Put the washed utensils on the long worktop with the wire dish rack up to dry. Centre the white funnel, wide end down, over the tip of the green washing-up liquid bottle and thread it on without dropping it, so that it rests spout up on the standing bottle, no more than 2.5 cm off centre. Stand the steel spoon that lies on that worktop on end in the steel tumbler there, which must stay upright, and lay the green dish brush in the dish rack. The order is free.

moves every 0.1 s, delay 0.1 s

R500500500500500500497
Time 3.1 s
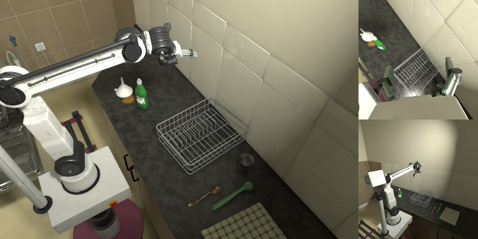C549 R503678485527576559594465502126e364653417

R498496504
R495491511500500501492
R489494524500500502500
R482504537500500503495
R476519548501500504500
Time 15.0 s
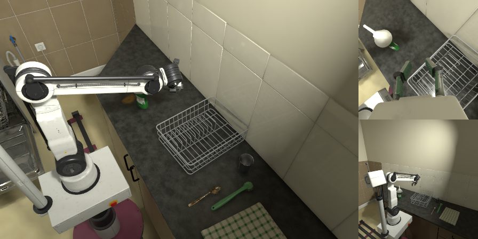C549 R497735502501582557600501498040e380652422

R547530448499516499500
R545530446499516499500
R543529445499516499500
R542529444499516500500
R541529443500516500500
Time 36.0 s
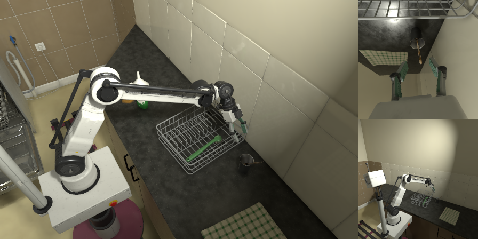C549 R575757448540583462570500571061e434670437

hold
hold
R500499501
hold
hold
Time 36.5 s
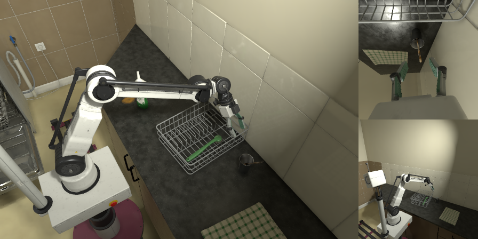C549 R573754450540583462570500571061e431668437

hold
hold
hold
hold
hold
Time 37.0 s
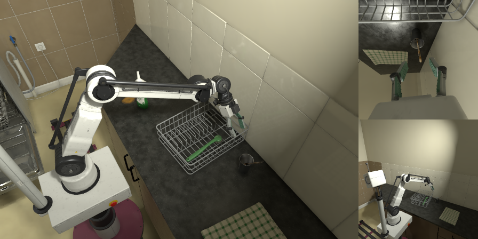C549 R573753450540583462570500571061e431668437

hold
hold
hold
hold
hold
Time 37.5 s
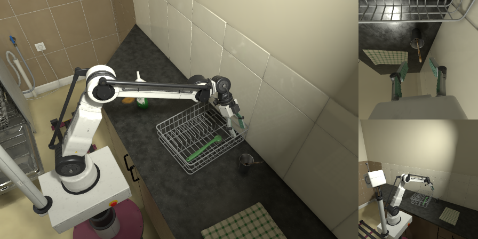C549 R573753450540583462570500571061e431668437

done
